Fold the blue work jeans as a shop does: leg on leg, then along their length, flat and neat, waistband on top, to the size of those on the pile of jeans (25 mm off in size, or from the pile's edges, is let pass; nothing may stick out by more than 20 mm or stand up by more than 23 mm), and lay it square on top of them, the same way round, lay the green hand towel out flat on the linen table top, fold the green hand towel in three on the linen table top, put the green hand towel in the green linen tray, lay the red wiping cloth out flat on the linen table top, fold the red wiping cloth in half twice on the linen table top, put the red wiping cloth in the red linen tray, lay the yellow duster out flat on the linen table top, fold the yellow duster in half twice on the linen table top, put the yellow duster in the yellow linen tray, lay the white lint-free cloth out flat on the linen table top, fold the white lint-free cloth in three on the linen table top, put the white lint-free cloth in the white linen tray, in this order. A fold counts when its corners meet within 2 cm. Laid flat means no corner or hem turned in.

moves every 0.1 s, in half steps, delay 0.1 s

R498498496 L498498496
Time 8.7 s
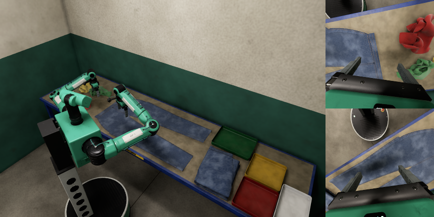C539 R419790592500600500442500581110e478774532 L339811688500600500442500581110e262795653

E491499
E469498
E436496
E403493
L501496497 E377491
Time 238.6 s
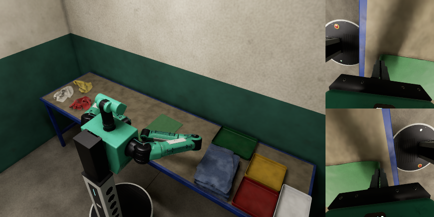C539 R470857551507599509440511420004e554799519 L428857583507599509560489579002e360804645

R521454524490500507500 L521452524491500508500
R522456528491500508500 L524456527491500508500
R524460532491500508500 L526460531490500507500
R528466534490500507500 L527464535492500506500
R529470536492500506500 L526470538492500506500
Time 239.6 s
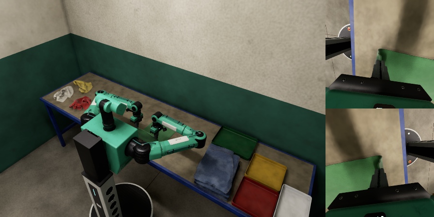C539 R486839570493599490440488421004e559785513 L443839602493599491560511579002e363791647

R534496542492500506500 L532496543491500508500e524492500
R536502541492500506500 L532502543493500507500
R536506541492500506500 L532506543492500506500
R533508541490500507500 L534508542492500506500
R532514539490500507500 L533512541493500507500
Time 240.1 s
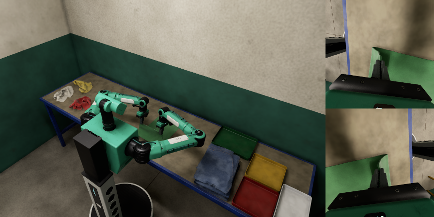C539 R495840582487598482441478422004e558784516 L452840614486597482559522577002e369790647

R532520539492500506500 L532520539491500508500
R532524536493500507500 L529526538490500507500
R531528534492500506500 L526528538492500506500
R528532534492500506500 L524532535493498507500
R526536531490500507500 L522536531491500508500
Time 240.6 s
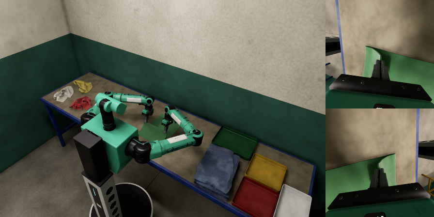C539 R503845591481595474443468424004e555788522 L460845624480595475558532575002e378793646

R523542526490500507500 L519542528490500507500
R521544524492500506500e480520531 L518546526492500506500
R515548519492500506500e479520529 L515548521493500507500e538518488
R512546514492500506500 L510548515493500507500
R510540508493500505500 L507540510495500506500
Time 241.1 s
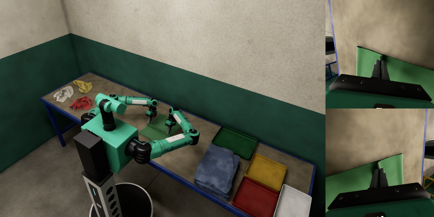C539 R510858599474590465446456428004e550794529 L466858633473590465554544572002e387799643

R508528504495500503500 L505530507496500505500
R503514501 L501514504
R500504500
hold
hold
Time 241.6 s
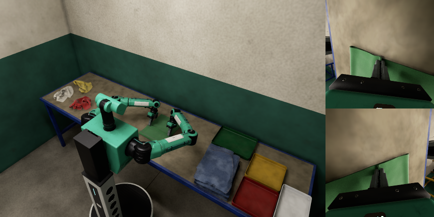C539 R511864600472588462447453430004e547798532 L467864634471588463553547571002e391802641

R503498505 L505500507
R507496510 L508500512
R506496508 L506498508
R501498502
hold
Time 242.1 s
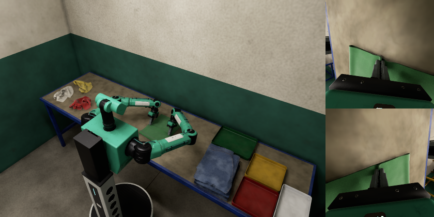C539 R512864602472588462447453430004e546798533 L468864636471588463553547571002e393801640

hold
hold
R500498500507500495506 L500498500504500495514
R499496503512500492514 L501498502510500490515
R498494501515500490500 L500496500515500490500
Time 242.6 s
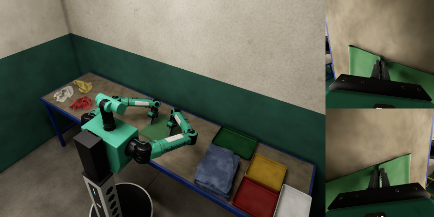C539 R512864602474590465446456428018e547798532 L469864636473590465554544572014e392801641

R498496501514500488508 L502496499515500490508
R501496502512500489500 L503496501514500488500
R501496504513500491500 L504496502512500489500
R506496508512500492500 L507496507510500493500
R511498512508500494500 L512498514508500494500
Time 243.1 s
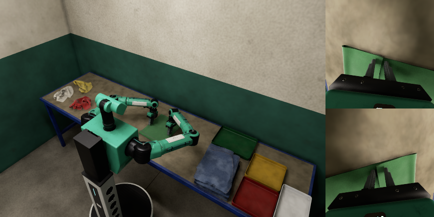C539 R513863604483596477442471424026e550796529 L470863637482596477558529576025e387800643

R512500514505500497500e495492511 L511498516507500495500e512492499
R511498516505500497503 L511498516505500497503e512492499
R511496516505500497500 L510498515505500497500e512496496
R513498515505500497500 L510500515505500497500e511498498
R513498515505500494500 L512498514507500495500
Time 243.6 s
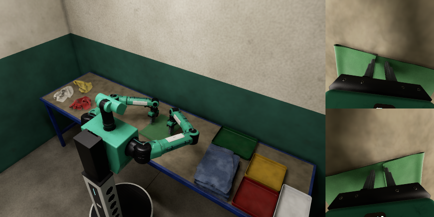C539 R516863608486597481442477422029e550794530 L473863642485597482559523578028e389798643

R510498515505500494500 L512496514507500495500
R506480513510500493500 L510480510509500492500
R505466507513500491503 L505466507512500489503
R504456502515500490500 L501458504515500490500
R502456503515500490500 L502458503513500491500
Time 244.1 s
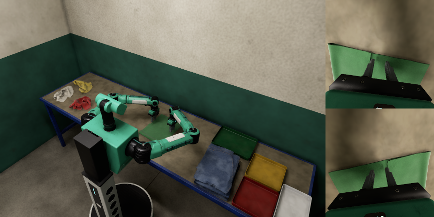C539 R519859612493599490440487421032e550792529 L476859645492599490560513579031e388796644

R503458505513500491500 L505458504512500489500
R505462507512500489500 L503462505512500489500
R501476502 L499476503508500494500
R499490498503500498500 L500490500503500498500
hold
